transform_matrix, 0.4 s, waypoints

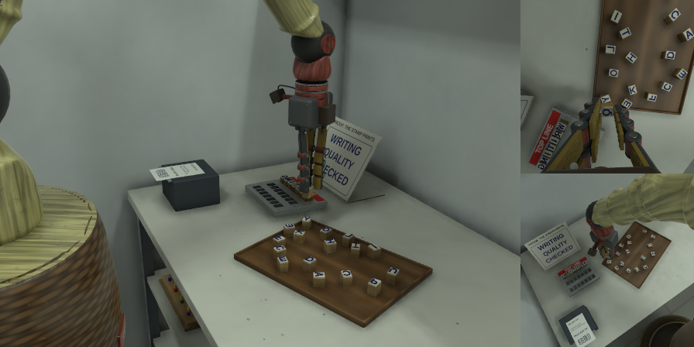R 551 303 116, -1 -1 -100, -68 -74 2, 19. Base. Camera 330 -682 531, 11 92 -37, 99 -13 0
matrix: 0.737 -0.676 -0.007 0.551 -0.676 -0.737 -0.015 0.303 0.005 0.015 -1.000 0.116; gripper: 0.019
base: 0.000 0.000 0.000

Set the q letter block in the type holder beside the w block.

matrix: 0.358 -0.934 -0.003 0.542 -0.934 -0.358 -0.009 0.397 0.007 0.006 -1.000 0.097; gripper: 0.009
